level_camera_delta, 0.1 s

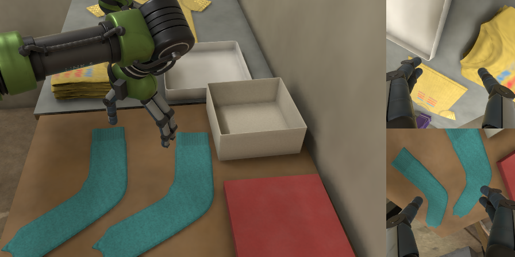R -109 479 522, 0 100 0, 90 0 -43, 110, tips 0 -64 146, 12 63 147, -12 63 147. L -184 504 957, 23 96 19, -88 29 -39, 109, tips 0 63 147, 12 -63 148, -12 -63 148. Base. Camera 636, 0 68 73, 100 1 0

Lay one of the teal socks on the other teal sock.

R492499464500553500491t500505501i500497501m500497501 L540493427487474490491t500494499i500504499m500504499 B500500500
